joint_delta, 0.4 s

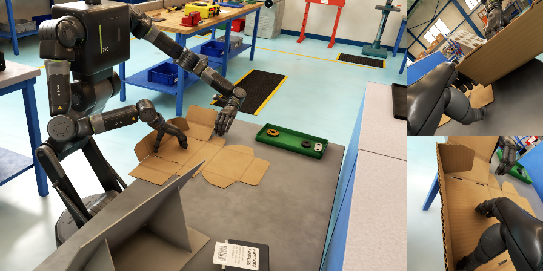R joints 11 20 -38 108 31 -64 -13, 364 -28 14, 3 3 -100, 58 81 4, 96, tips 15 -14 122, 21 105 124, 4 107 125, -13 107 122, -28 104 102. L joints 49 29 -60 36 136 -78 -112, 502 184 31, 2 -53 -85, -2 85 -53, 46, tips 15 -17 124, 21 -78 125, 4 -77 125, -12 -78 121, -27 -80 109. Torso joints 377. Base. Camera 983 -1222 776, -33 83 -46, 91 40 8

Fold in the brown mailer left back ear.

R460508493511440572486494t497506501m500500501r500500500l500500500 L504492502489498499494501t500500500i501500500m500500500r500500500 B500500500
